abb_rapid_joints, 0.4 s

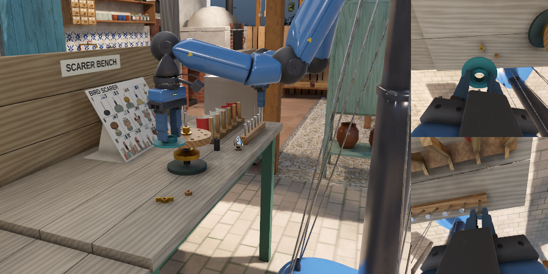R joints 47 4 93 0 -97 -35, 343 -496 126, 0 -1 -100, -20 -98 1, 14. L joints 19 20 86 0 -106 -44, 530 369 206, 0 0 -100, -42 -91 0, 40. Torso joints 839. Base. Camera 241 1270 464, 20 -94 -27, -98 -20 -2
T_ROB_R: MoveAbsJ [46.7,4.3,93.4,-0.2,-97.4,-35.2], vmax, fine, tool0;
T_ROB_R: g_MoveTo 14.5;
T_ROB_L: MoveAbsJ [18.9,20.2,86.1,0.1,-106.3,-44.0], vmax, fine, tool0;
T_ROB_L: g_MoveTo 39.9;
Set_torso [838.7];
Set_base [0.0,0.0,0.0];

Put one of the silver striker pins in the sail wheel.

T_ROB_R: MoveAbsJ [43.2,4.4,106.8,-0.2,-111.2,-31.8], vmax, fine, tool0;
T_ROB_R: g_MoveTo 6.7;
T_ROB_L: MoveAbsJ [19.0,20.3,86.1,0.1,-106.3,-44.1], vmax, fine, tool0;
T_ROB_L: g_MoveTo 29.4;
Set_base [-0.1,-0.1,0.0];
